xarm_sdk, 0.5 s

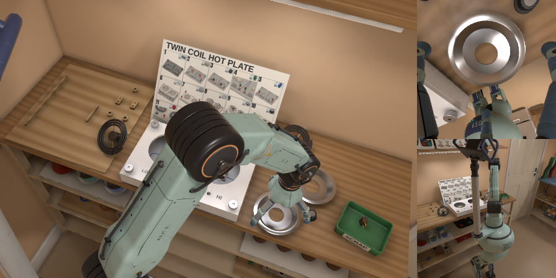R 354 -281 69, 0 1 -100, -91 -41 -1, 142, tips 0 -89 143, 77 44 143, -76 44 142. Base. Camera -177 -218 1030, 57 17 -80, 35 -94 5
arm.set_servo_cartesian([354.3, -281.5, 68.5, -179.6, 0.2, -65.6])
arm.set_gripper_position(850)
arm.move_thumb(0.0, -89.0, 142.5)
arm.move_index(76.5, 44.1, 142.5)
arm.move_middle(-76.3, 44.2, 142.5)
base.move(0.0, 0.0, 0.0)

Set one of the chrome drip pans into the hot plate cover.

arm.set_servo_cartesian([362.3, -286.1, 46.3, -179.7, -0.1, -65.5])
arm.move_thumb(0.0, -89.2, 142.5)
arm.move_index(76.5, 44.5, 142.3)
arm.move_middle(-76.6, 44.5, 142.3)
